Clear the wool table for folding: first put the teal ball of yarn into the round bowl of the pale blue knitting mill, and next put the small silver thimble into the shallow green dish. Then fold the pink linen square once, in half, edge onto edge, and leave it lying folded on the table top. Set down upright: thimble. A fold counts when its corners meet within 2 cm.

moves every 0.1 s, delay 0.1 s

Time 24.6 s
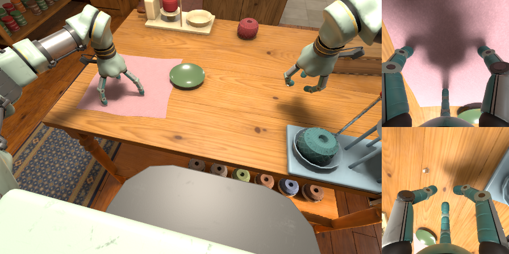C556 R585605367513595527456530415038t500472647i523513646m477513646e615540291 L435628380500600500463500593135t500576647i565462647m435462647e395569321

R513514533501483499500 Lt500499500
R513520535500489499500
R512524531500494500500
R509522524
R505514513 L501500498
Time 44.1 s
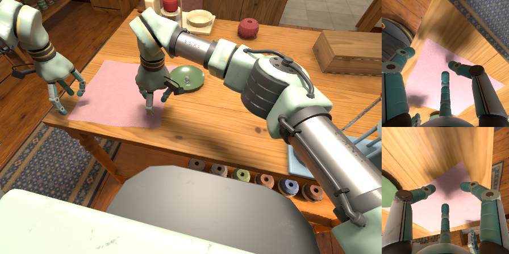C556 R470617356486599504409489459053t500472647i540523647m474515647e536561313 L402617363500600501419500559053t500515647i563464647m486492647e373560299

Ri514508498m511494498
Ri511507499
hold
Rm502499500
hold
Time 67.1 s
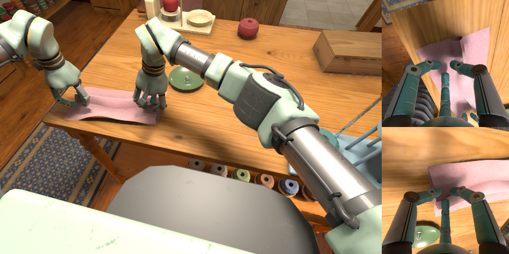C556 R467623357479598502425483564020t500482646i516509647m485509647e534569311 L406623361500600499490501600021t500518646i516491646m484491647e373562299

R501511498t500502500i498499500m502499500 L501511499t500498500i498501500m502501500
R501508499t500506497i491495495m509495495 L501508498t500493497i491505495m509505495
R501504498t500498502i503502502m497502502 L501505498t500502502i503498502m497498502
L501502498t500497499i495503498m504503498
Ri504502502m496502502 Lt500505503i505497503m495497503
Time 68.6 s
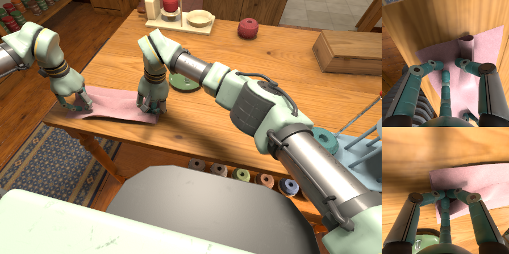C556 R466629357479598502425483564007t500490644i511506646m490506645e533572311 L406629361500600500490500599024t500533646i512494646m488494646e373564299

Rt500490505
Rt500489505
Rt500489505
Rt500488505m497501501
Rt500487505
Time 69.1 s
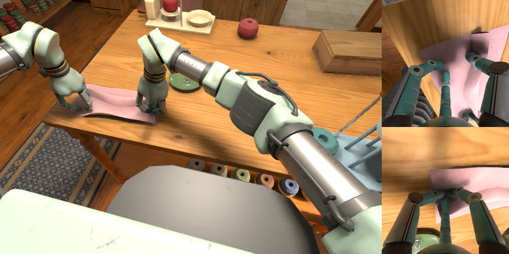C556 R466628357479598502425483564011t500489645i513507646m487507646e533572311 L406629361500600500490500599037t500553646i513494646m488494646e373564299

Rt500487505m498501501
Rt500486505
Rt500487504m498502500
Rt500489504m491505499
Rt500489504m489507501
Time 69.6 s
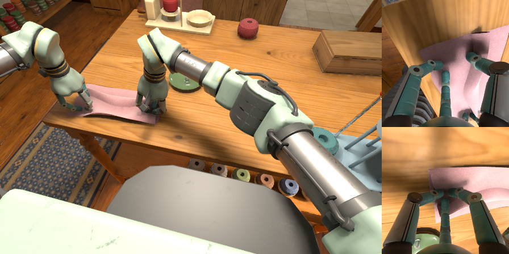C556 R466628357479598502425483564013t500487646i513507646m486508647e533571311 L406629361500600499490501599038t500553646i513494646m488494646e373564299

Rm487507501
Rm486508501
Rm486508501
Rm485509501
Rm485509500
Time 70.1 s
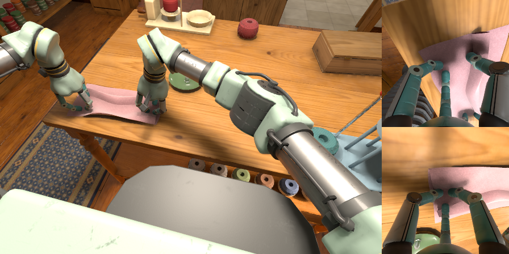C556 R466628357479598502425483564025t500486645i513507646m471517647e533571311 L406629361500600499490500599038t500553646i513494646m488494646e373564300

Rm485508499
hold
Rm490505500
hold
hold
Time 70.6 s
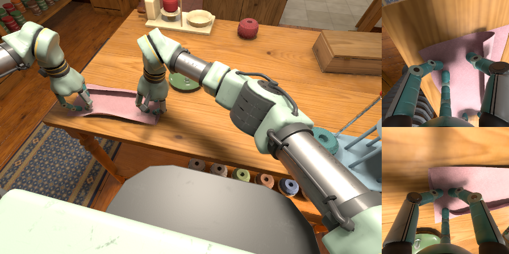C556 R466628357479598502425483564033t500486645i513507646m461523646e533572311 L406629361500600499490500599038t500553646i513494646m488494646e373564300

hold
Lt500508501
Lt500512500
Lt500512500
Lt500512500
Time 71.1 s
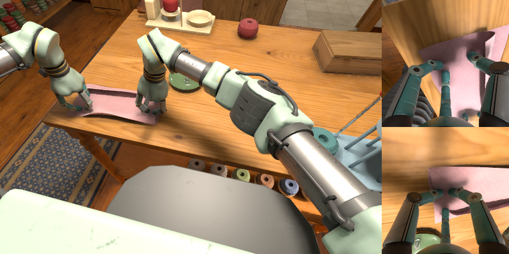C556 R466628357479598502425483564033t500486645i513507646m461523646e533572311 L406629361500600500490500599040t500557647i513494646m488494646e373564300

Lt500509500
Lt500509500
Lt500509499
Lt500509499
Lt500509499
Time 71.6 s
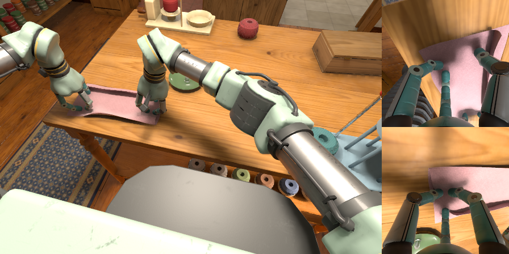C556 R466628357479598502425483564033t500486645i513507646m461523646e533572311 L406629361500600500490500599049t500570647i513494646m488494646e373564300

Lt500508499
Lt500508498
Lt500508498
Lt500508497
Lt500507498
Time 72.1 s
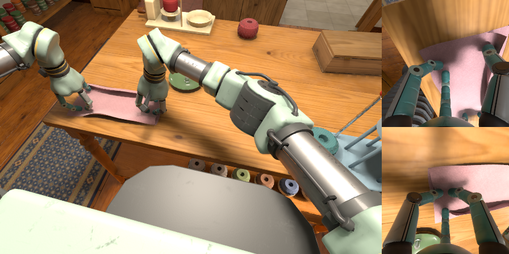C556 R466628357479598502425483564033t500486645i513507646m461523646e533572311 L406629361500600499490501599058t500584644i513494646m488494646e373564300

Rm486508501 Lt500507497
Rm488507501 Lt500506497
Rm481511499 Lt500507497
Rm481511499 Lt500505498
hold
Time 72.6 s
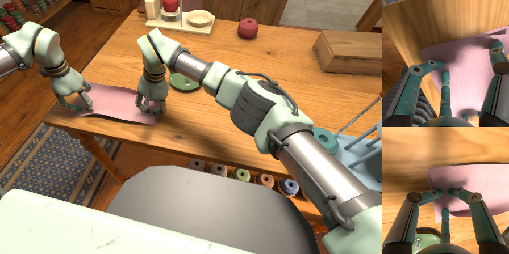C556 R466628357479598502425483564034t500486646i513507646m459524646e533572311 L406629361500600499490501599066t500595640i513494646m488494646e373564300

Rm485509499
Rm490506499
Rm492505499
Rm493504499
Rm493504499
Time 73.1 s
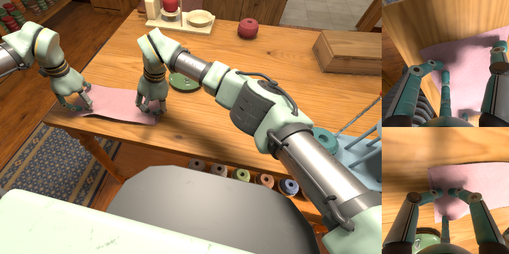C556 R466628357479598502425483564052t500486646i513507646m437537645e533571311 L406629361500600499490501599068t500598639i513494646m488494646e373564300

Rm494503499
Rm494503499
Rm494503499
Rm494503499
R502501499m494503498 L500500499t500484507i529482502m471482502
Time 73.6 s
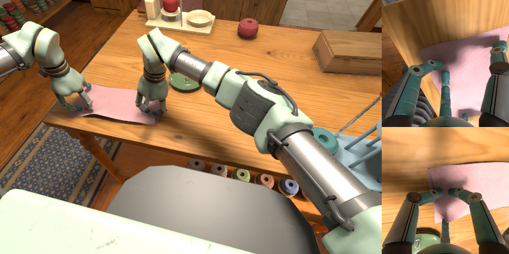C556 R466628357479598502425483564059t500486646i513507646m427542644e533571311 L406629361500600499490501599068t500598639i513494646m488494646e373564300

R504497500m494504497 L500494499t500462508i549470497m450470497
R507491502 L501486498i554468493m445468493
R513486504 L501479498i544475489m455475488
R517482505 L501472498t500492499i508496498m492496498
R518480504 L499470498i490506504m511506504
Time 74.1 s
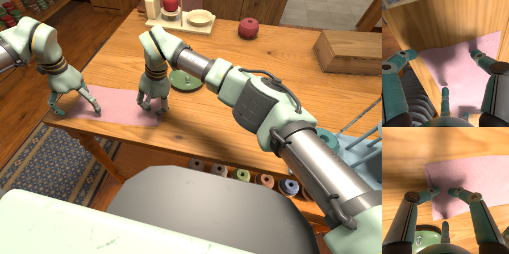C556 R468626358480598502425483564071t500477649i513507646m420546641e535570311 L406625360500600499490501600122t500561647i563463642m437463642e373562299

R517476501 L497470498i484510507m517510507
R515467495 L495468498i489507504
R513461491 L494468499i494504502
R511461489 L494472498
R508470490 L496480498
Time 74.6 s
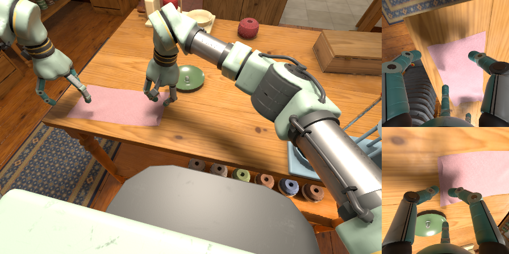C556 R475614358479598502425483564072t500476649i513507646m419547641e544564314 L404611360500600499490501600102t500558647i552470646m449470646e372557298

R505482493 L498488498m501500500
hold
R501498499
hold
hold
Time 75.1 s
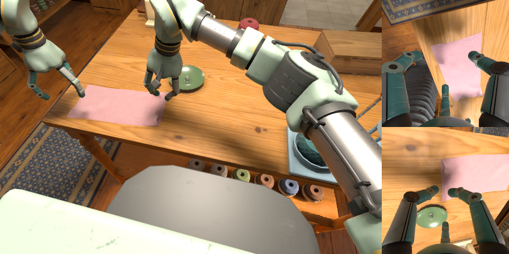C556 R477606356479598502425483564072t500476649i513507646m419547641e547559315 L403606360500600499490501599100t500558647i550471647m450471647e371555298

hold
R512494494500500498500t500496499i506503500m510494505 L513500500t500499500i499500500m501501500
R524489489501500497500t500481497i524514500m544474506 L527501502t500496500i496502500m504503500
R539483484501499495500t500474497i530518500m535480505 L544502505
R548480480501499493500t500471498i531518500m518490500 L554502506t500496500i496502500m504503500
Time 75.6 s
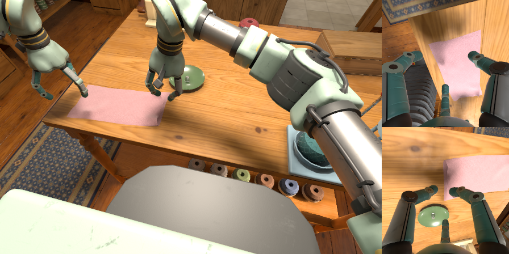C556 R481605355481598502425484564070t500471649i519511647m432539646e551558315 L407607361500600499490501599098t500557647i550471647m451471647e373556300

R553481478500497492500t500482499e543485498 L560503506i496502500m504502500
R554483477500496493500e544486496 L561504506
R555488477499493494500e546489493 L560504506t500498500
R556490478499491494500e545489491 L560504507t500501500i499501500
R557493478499490494500 L560505507500501500500t500494500i490506499m510506499
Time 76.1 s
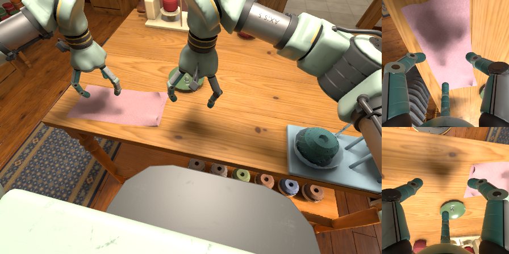C556 R504597346491600503421491560098t500443646i549529647m451529646e571552314 L432609364499600499490501599088t500553647i544474647m456474647e385561314

R555494479499491494500 L560507506500503500500t500498500i499500500m501500500
R547496481499492495500 L559510505501507500500t500492499i492505499m508505499
R535496485499494496500 L557512504501510499500t500501500i504498500m495497500
R520498491 L547512503501511499500i504498500
R508498496 L535510502500509500500
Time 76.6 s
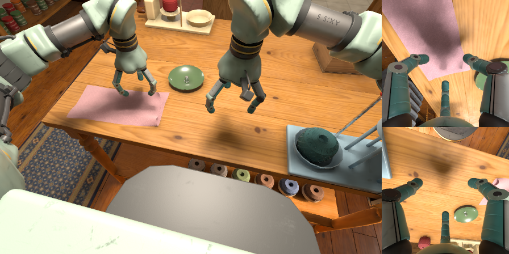C556 R526595337499600502413498549099t500442646i550529647m450529646e590548308 L459613367499600499497501600074t500547646i538478646m462478646e403565327

L520505501501506500500
hold
hold
hold
hold
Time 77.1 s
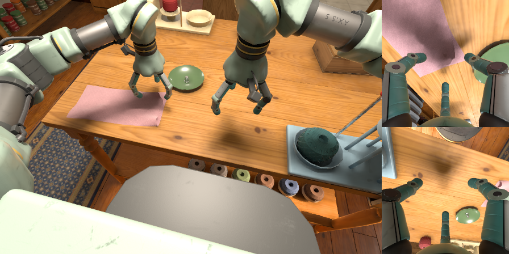C556 R528595337500600501412499548099t500442646i550529647m450529646e592548307 L469616368499600500506500600085t500550647i543475646m456475646e410567331

hold
hold
hold
R500499500
hold
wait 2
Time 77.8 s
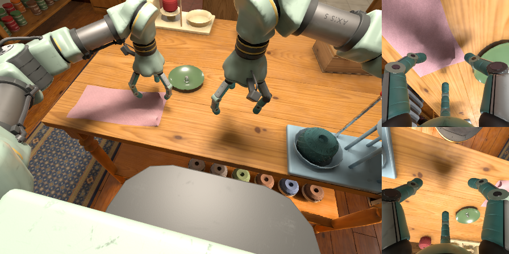C556 R528595337500600501412499548099t500442646i550529647m450529646e591548308 L468616368500600500506500600085t500550647i543475646m456475646e410567331

L501506498496500500500
L501512498492500500500
L502517498490500501500
L502517498492500501500
L501516498495500501500
L500515496
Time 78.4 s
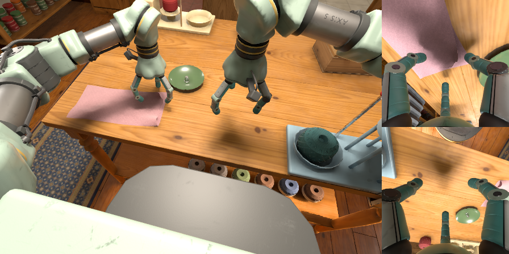C556 R528595337500600501412499548099t500442646i550529647m450529646e591548307 L469622368499599490506510599085t500550647i543475646m456475646e413569332

L499511494
L499507492
L498503491
L498500490
L498498490
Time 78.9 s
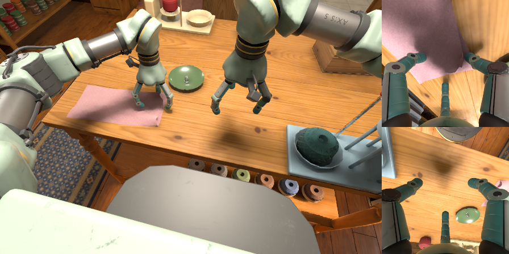C556 R528595337500600501412499548099t500442646i550529647m450529646e591548308 L468627366499599488506512599085t500551647i543475646m456475646e413572331

L497495491
L497492492t500499500
L497489494
L497489494
L497489494
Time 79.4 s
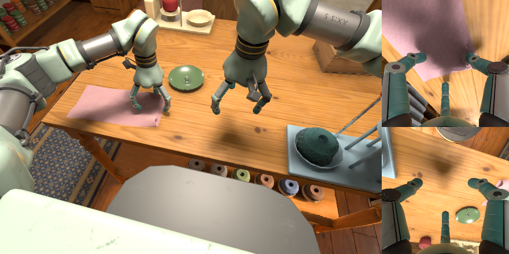C556 R528595337500600501412499548099t500442646i550529647m450529646e591548307 L467625362499599488506512599085t500551647i543475646m456475646e410571329

L497489494
L497489495
hold
hold
hold
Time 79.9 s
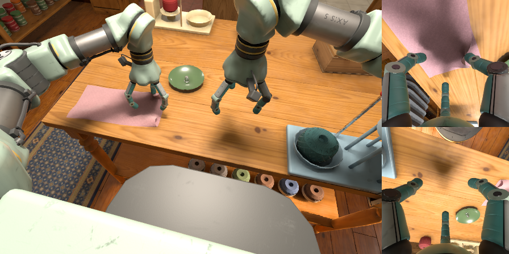C556 R528595337500600501412499548099t500442646i550529647m450529646e591548308 L465621360499599488506512599085t500550647i543475646m456475646e408569329

hold
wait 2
L500498497501504499500
L499497495502509499500
L497496493503515499500
L497496493504518499500
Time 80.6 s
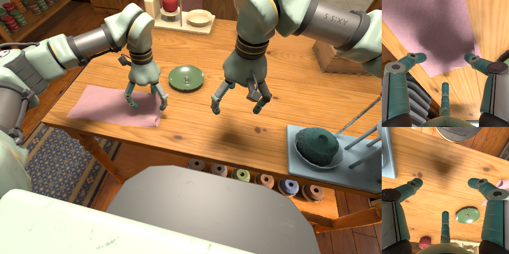C556 R528595337500600501412499548099t500442646i550529647m450529646e591548307 L465621360499599489511511599085t500550647i543475646m456475646e407568329

L496496492504520499500
L497496492504521498500
L497496492504521498500
L497497493504520498500
L498498494504519499500
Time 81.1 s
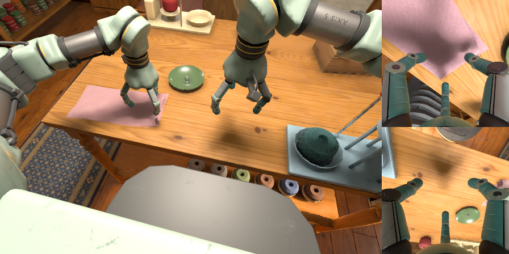C556 R528595337500600501412499548099t500442646i550529647m450529646e591548308 L463620357499600495541505591085t500550647i544475646m456475646e402566327

L498500495504517499500
L498504496503511499500e496506496
L498510497502506499500
L499512499
L500512502
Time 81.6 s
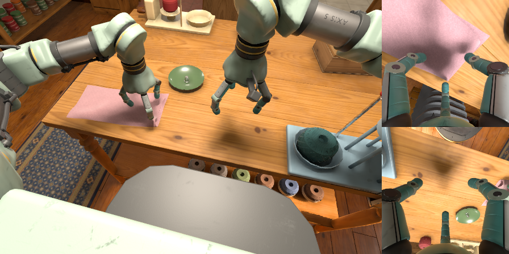C556 R528595337500600501412499548099t500442646i550529647m450529646e591548308 L462622356500600501560499580085t500550647i544475646m456475646e399567325

L501509505
L501508506
L501506506
L501506506
L502505505
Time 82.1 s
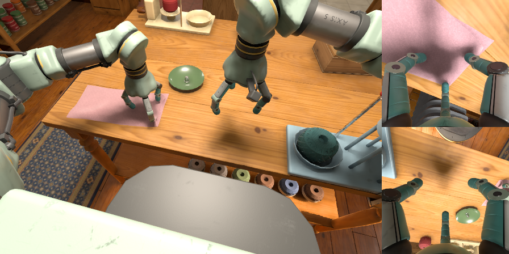C556 R528595337500600501412499548099t500442646i550529647m450529646e591548308 L462627358500600501561499580085t500550647i543475646m456475646e400570324

L502505505
L501505505
L501506504500500501500
L500506503m501502501
Lm502504501
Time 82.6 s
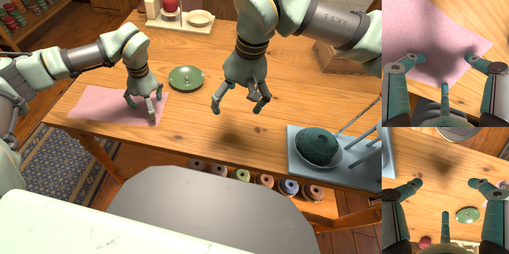C556 R528595337500600501412499548099t500442646i550529647m450529646e591548308 L462629361500600500561500580087t500550647i543473646m455472646e402571326

R500500500 Lt500501500
Li501503501m503506501
Lt500502500i502503501
L500505500m504507501
L500501500i502504501
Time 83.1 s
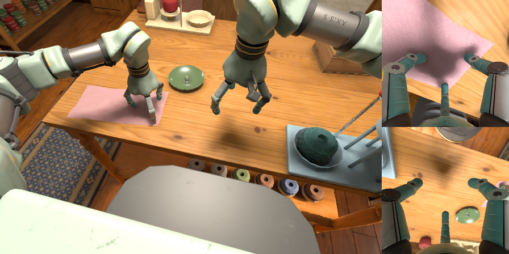C556 R528595337500600501412499548099t500442646i550529647m450529646e591548308 L463629362500600500561500579086t500550646i543473646m455472646e402570326

L500495500m504507502
L500487500
L500477499i500501500m503504501
L499467498t500499500i499498499m500498499
L496460497m498496499
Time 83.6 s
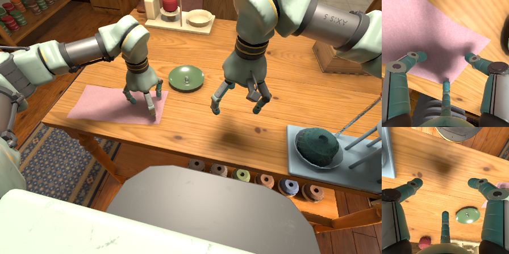C556 R528595337500600501412499548099t500442646i550529647m450529646e591548307 L462624361499600500561500580082t500551646i545477647m458479648e402568326

L491455497i499498500
R501499499 L486453497i500499500
L485458497
L487467497
L493481497m500499500
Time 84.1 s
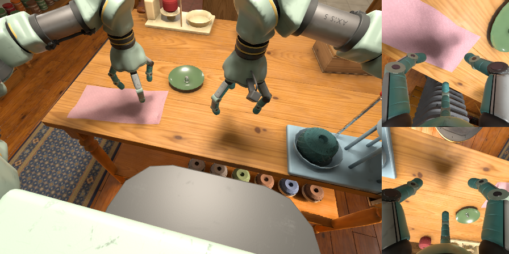C556 R528595337500600501412499548099t500442646i550529647m450529646e591548308 L457605361500600501561499579084t500550646i544475647m457475647e398557325

L497491498500500500500
hold
hold
hold
hold
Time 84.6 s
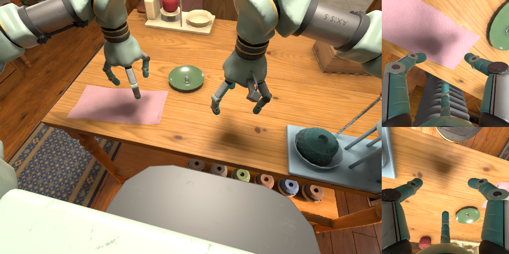C556 R528595337500600501412499548099t500442646i550529647m450529646e591548308 L456602360500600501561500580084t500550646i544475647m457475647e396554325

hold
hold
hold
hold
hold
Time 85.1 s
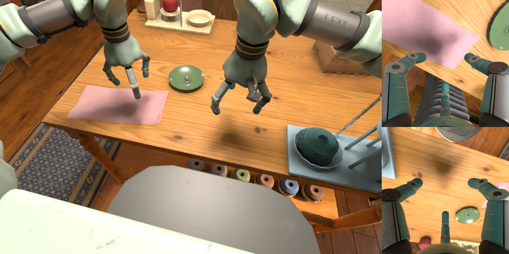C556 R528595337500600501412499548099t500442646i550529647m450529646e592548308 L456602360500600501561500580084t500550646i544475647m457475647e396554325

done
